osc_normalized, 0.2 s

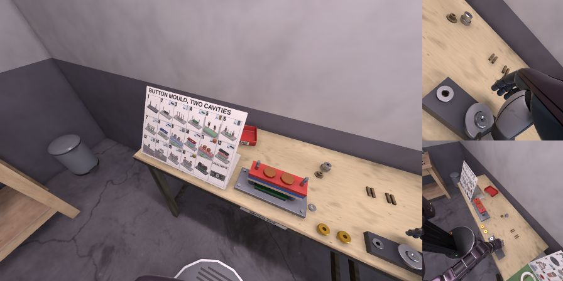R 418 -431 68, 0 0 -100, 100 1 0, 76, tips 12 -5 104, 18 84 105, 3 84 105, -11 84 102, -24 84 88. Base. Camera 123 31 561, 63 30 -72, 43 -90 0

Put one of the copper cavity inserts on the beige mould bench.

[0.002, 0.032, 0.044, 0.000, 0.000, 0.000, -0.89, 0.000, 0.000, 0.000, 0.000, 0.000, 0.000, 0.000, 0.000, 0.000, 0.000, 0.000, 0.000, 0.000, 0.000, 0.000, 0.000, 0.000, 0.000]
